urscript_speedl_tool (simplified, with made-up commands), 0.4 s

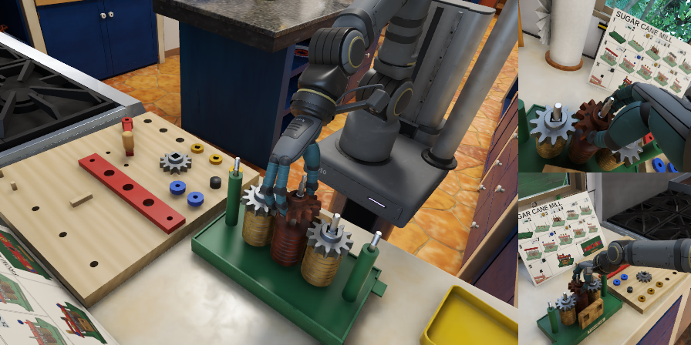R 91 322 364, 21 93 -31, -79 -2 -61, 37, tips 13 18 104, 18 70 106, 3 67 106. Base. Camera 471, 7 61 79, 99 -11 0

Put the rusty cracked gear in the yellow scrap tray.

speedl(in_tool([0.002, -0.005, -0.008, -0.01, -0.31, -0.03]), a=5)
rq_move(185)
set_thumb([0.000, 0.000, 0.000])
set_index([0.001, -0.003, -0.001])
set_middle([0.000, -0.003, 0.000])
set_base([0.000, 0.000, 0.000])
